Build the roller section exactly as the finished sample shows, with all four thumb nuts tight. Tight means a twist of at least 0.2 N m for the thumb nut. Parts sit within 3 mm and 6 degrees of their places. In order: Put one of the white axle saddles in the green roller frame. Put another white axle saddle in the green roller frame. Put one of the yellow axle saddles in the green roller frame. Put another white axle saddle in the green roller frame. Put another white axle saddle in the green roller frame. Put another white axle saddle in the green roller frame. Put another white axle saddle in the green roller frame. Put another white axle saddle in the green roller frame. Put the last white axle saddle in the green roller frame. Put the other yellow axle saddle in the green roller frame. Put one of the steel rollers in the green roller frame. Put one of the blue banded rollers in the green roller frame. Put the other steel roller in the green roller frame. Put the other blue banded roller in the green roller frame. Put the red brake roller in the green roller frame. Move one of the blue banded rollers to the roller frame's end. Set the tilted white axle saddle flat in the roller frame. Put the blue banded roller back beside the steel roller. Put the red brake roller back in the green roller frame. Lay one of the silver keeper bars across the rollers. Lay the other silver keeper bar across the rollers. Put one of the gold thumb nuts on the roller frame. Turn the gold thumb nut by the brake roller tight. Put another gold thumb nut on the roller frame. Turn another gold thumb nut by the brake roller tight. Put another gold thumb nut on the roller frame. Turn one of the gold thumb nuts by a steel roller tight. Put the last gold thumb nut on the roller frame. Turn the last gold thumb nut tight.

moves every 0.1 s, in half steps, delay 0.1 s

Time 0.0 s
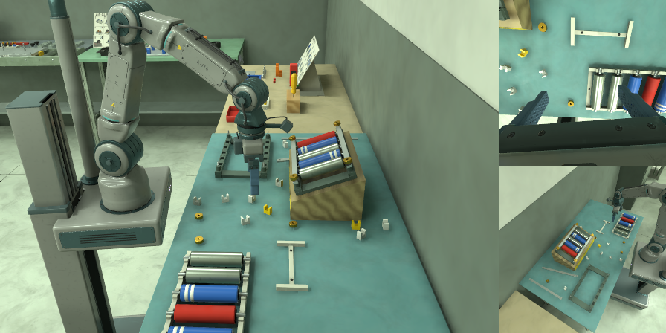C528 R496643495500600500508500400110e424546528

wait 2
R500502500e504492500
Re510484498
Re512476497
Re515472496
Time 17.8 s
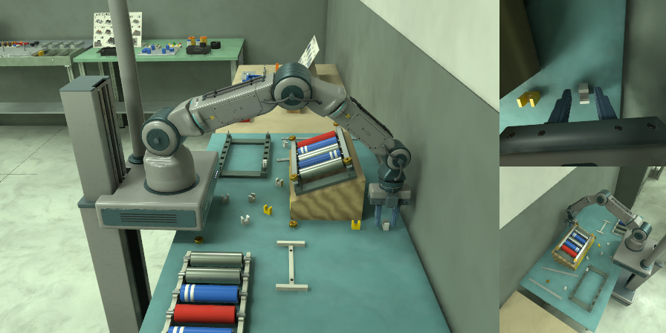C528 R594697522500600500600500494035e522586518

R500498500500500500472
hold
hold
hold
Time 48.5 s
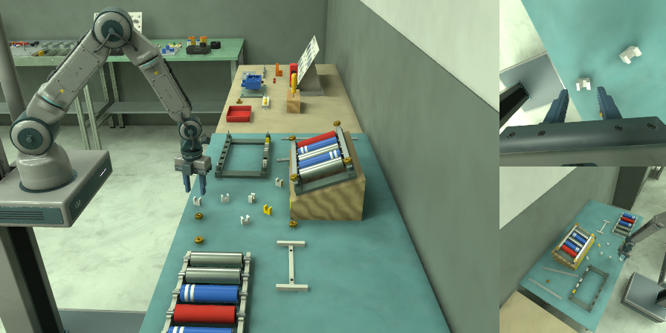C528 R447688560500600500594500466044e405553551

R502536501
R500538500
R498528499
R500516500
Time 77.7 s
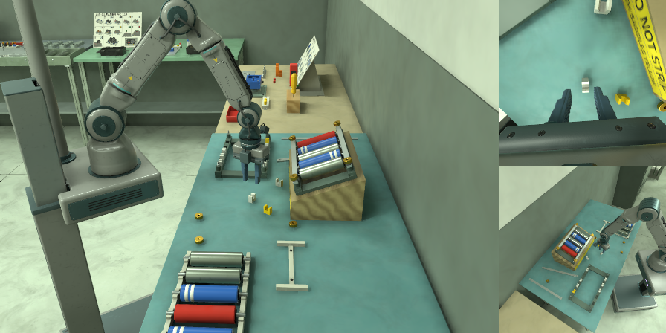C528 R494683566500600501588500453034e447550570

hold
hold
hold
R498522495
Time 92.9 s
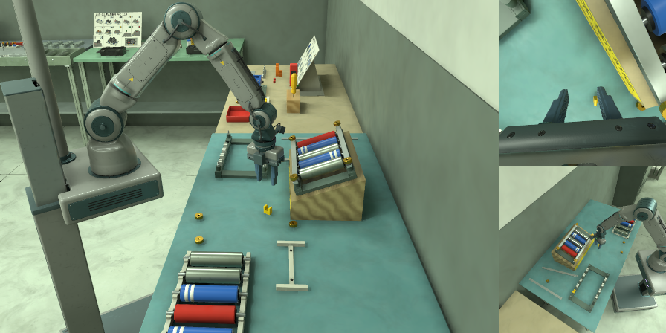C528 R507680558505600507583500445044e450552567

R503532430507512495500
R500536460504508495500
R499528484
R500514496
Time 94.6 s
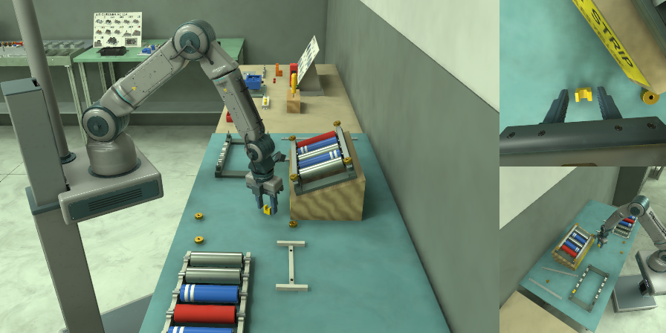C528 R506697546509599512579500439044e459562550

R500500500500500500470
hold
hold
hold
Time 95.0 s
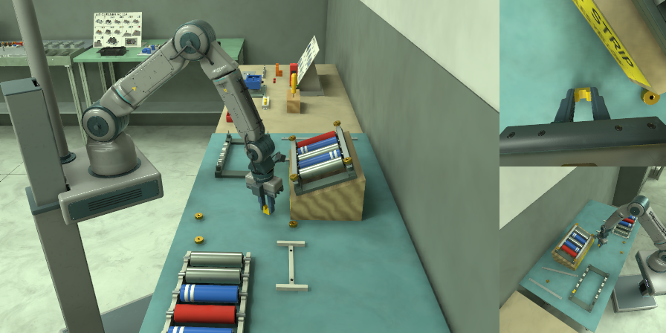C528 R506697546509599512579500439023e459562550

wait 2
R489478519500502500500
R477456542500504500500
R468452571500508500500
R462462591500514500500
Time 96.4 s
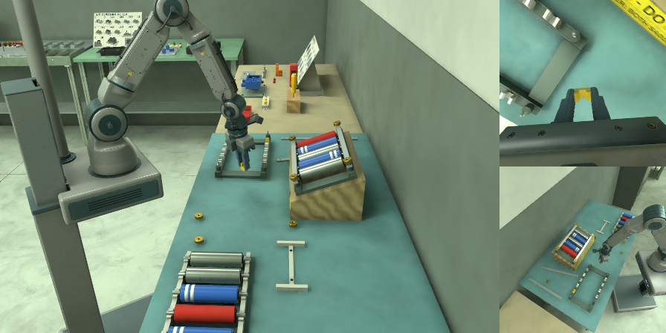C528 R486682595512599509558500419023e438547585

R466486606500522500500
R464490607500522500500
R464492605500524500500
R467494604500524500500
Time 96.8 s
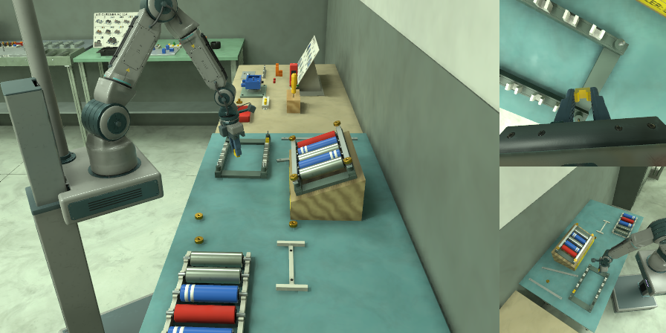C528 R479679618514599506544500410023e425547603

R468494607501524498500
R467496609500524500500e430530575
R466498610500526500500e431538573
R468504611500526500500e437544570
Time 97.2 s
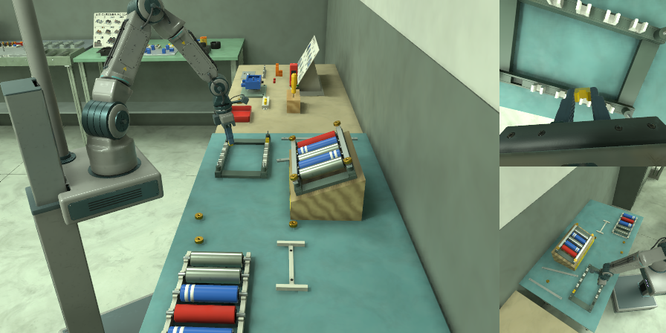C528 R472678641514599504527500404023e411551619

R472508609503528499500e444550564
R475512606503528499500
R481522602500528500500
R489532590500528500500
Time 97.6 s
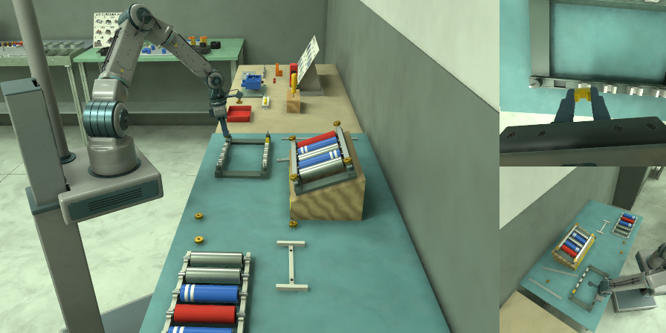C528 R466680664515599501506500400023e399562633

R501542556502520501500
R513540520502512501500
R513524502
R505508498
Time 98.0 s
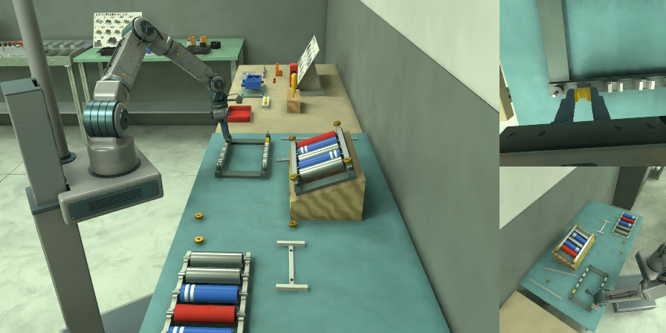C528 R467688674515599499493500400023e397574642

R498500499501500498500
hold
hold
R499506497
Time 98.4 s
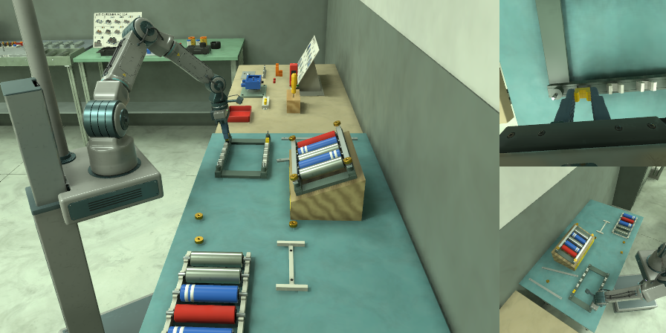C528 R467688674515599499493500400023e398575642

R496514494
R498514495
R502510496
R501508498
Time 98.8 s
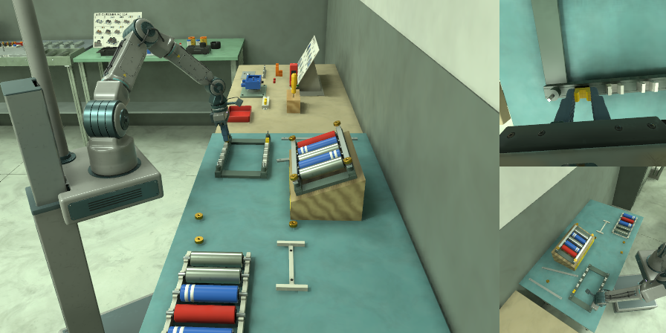C528 R466690674515599499493500400023e398576642

R498508499
R496512498
R496518498
hold
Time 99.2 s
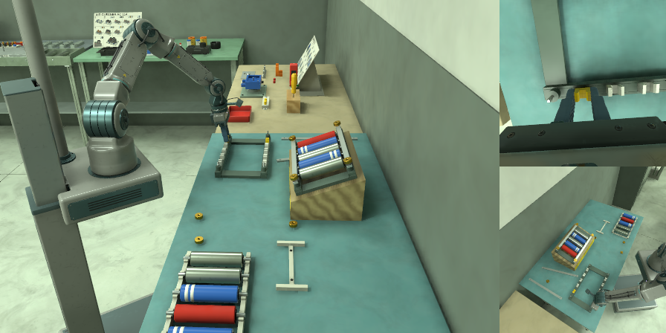C528 R467691674516599499493501400023e398576643

R497518496
hold
hold
R497500496
R496480498
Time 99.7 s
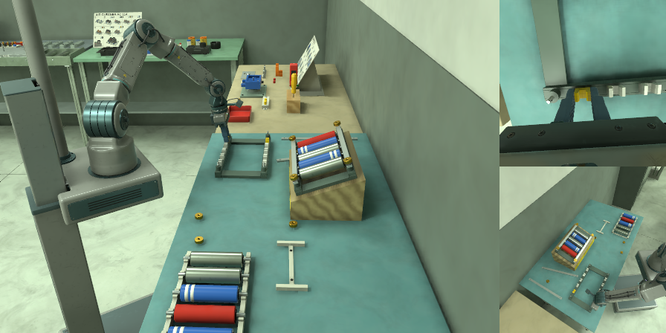C528 R467692674516599500493501400023e398576643

R497474496
R499488497
hold
hold
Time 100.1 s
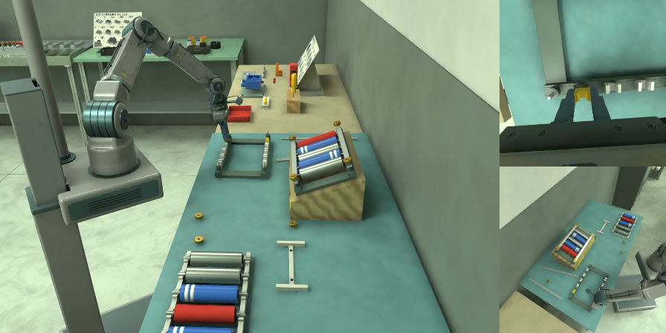C528 R466689673515599499493500400023e398574642

R501504503
R505510504
R506512505497502501500
R504510502
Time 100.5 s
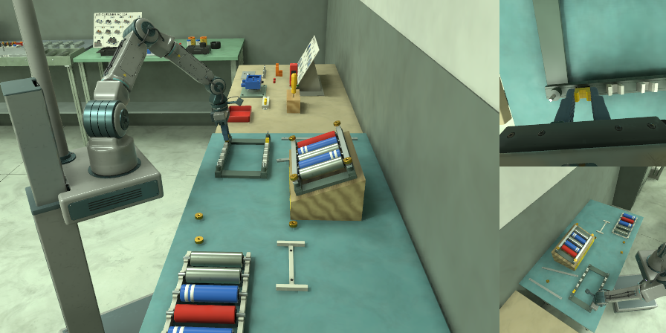C528 R467690674515599499493500400023e398575642

R500508500500500500500
R496508498
R498512499
R500516500
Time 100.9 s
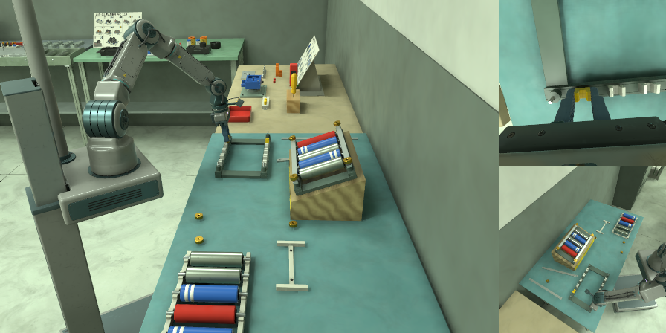C528 R467691674515599499492500400023e399577643

R502512501
hold
hold
R502502501500500500515
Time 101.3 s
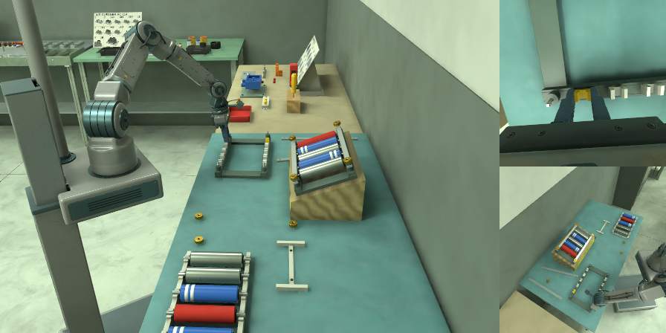C528 R467693674515599498492499400023e399578643

R502502501500500500512
hold
hold
R501484498
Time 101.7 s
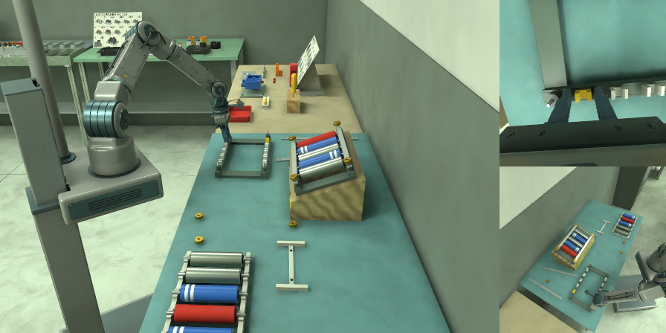C528 R467693674515599498492499400035e399578643

R499454497
R500436473e483454476
R502444432e492442465
R504464400501500503519e507436454
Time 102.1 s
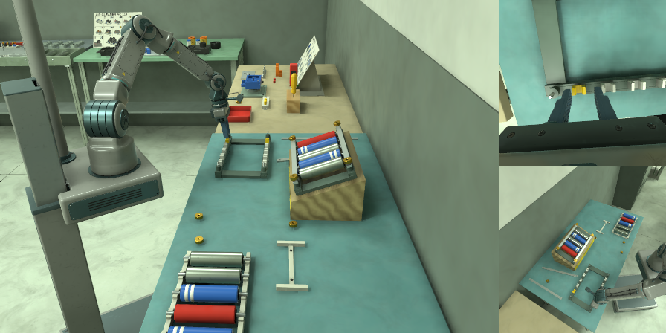C528 R467684670515599498492500400035e397572641

R504482386
R502494385
R501502385499500502500
R502504385498500504500
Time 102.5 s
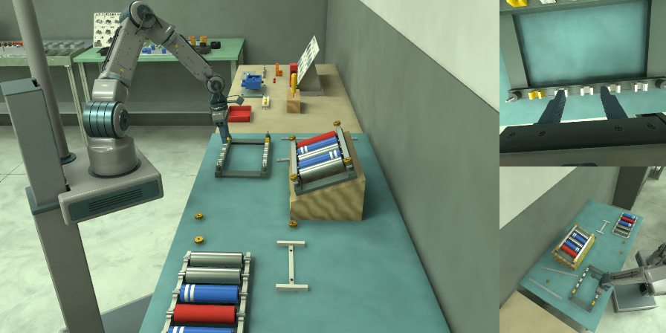C528 R468680646514599499492500400054e401560630

R506502387
R505500389499500502500
R502500385500498504500
R502500385
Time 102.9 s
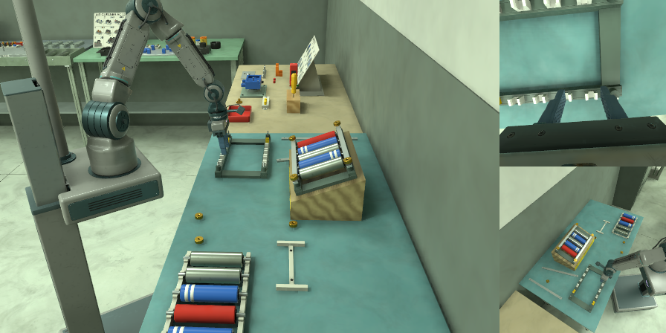C528 R468681622512599499493500400054e410551619

R504502386
R503502388499500502500e545480440
R502500387498500504500
R502496387500500504500
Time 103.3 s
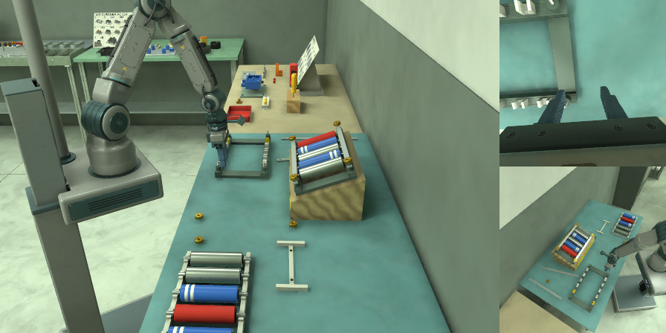C528 R469681598510599499494500400054e421545604

R502498387
R501496389499500502500
R496494389498500504500
R494494388
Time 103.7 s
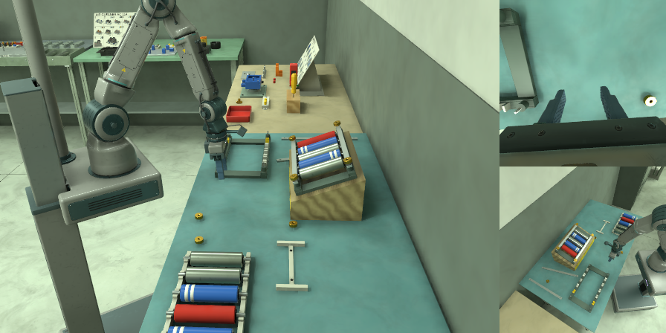C528 R469680574508600499494500400054e429542588

R498500386501500503500
R501502385501500503500
R498504386498500504500
R498502386498500504500e524510443
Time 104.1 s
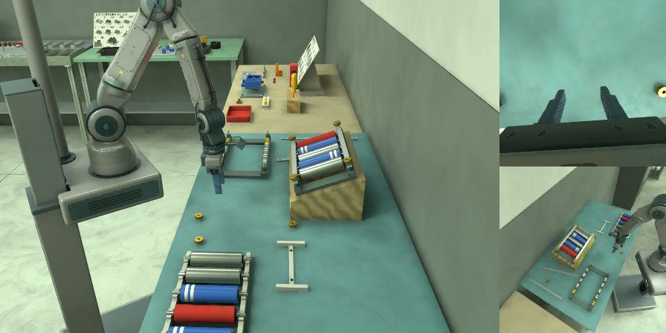C528 R468680549506600500494500400054e434541571

R502498383e523512444
R504496382499500502500
R505498385499500502500
R504502386501498503500
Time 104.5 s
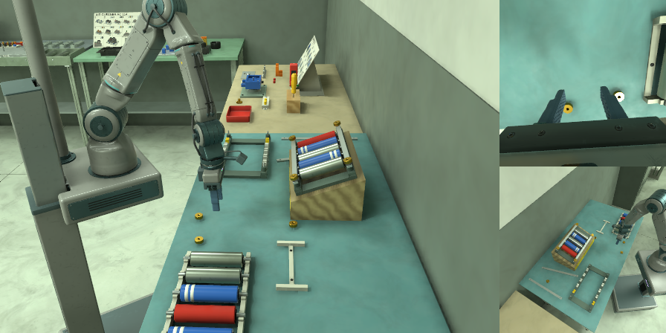C528 R469680524504600499494500400054e439543559

R505504385
R504502382499500502500
R503498384498500504500
R501498385
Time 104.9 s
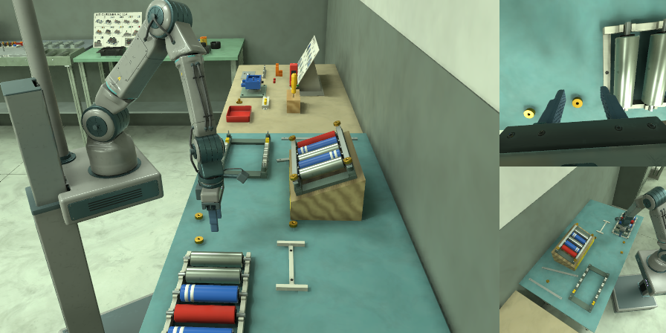C528 R469680500502600500495500400054e443548545

R499500384e519534443
R499504388499500502500
R503512397
R505522418
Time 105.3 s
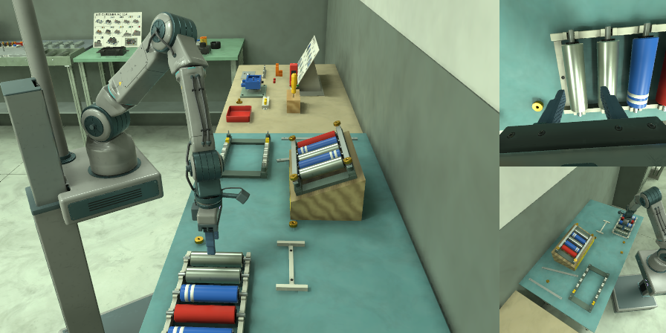C528 R469681475500600500495500400054e448555533

R504530446
R502526472
hold
R501502498
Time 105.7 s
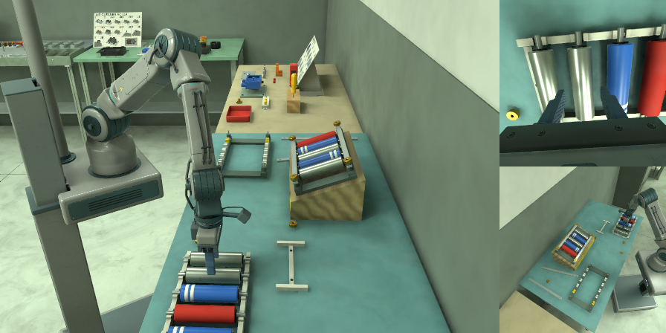C528 R470686465500600500495500400054e450563523

hold
hold
R499512502500502500500
R498526504
R499536502
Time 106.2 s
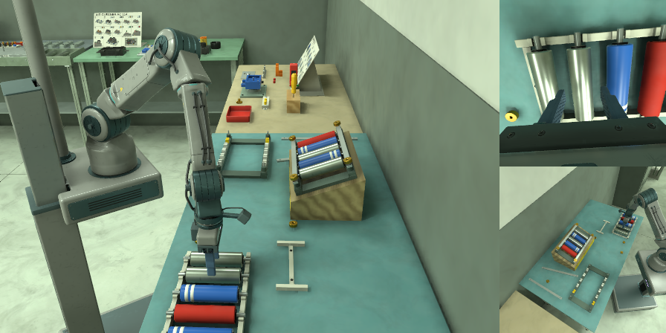C528 R470687465501600500495500400054e451564523

R500536500
R498526499
R499514502
hold
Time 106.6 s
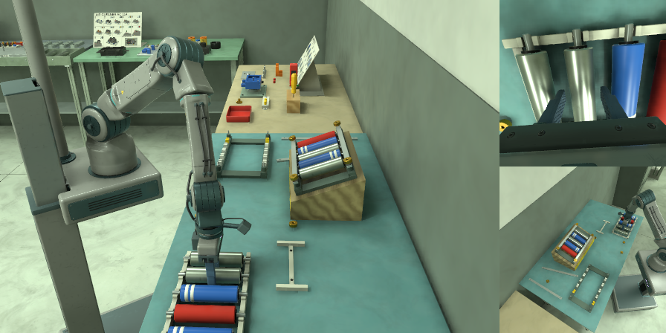C528 R470694465500600500494500400054e452568520

hold
R499500497500500500476
hold
hold
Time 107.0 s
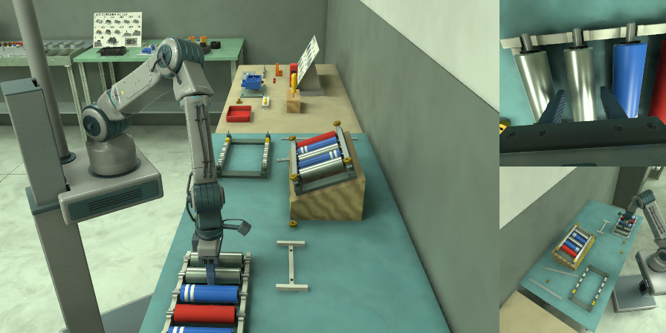C528 R470694465500600500494500400043e453568519

hold
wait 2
R500468500
R499434506
R499414530
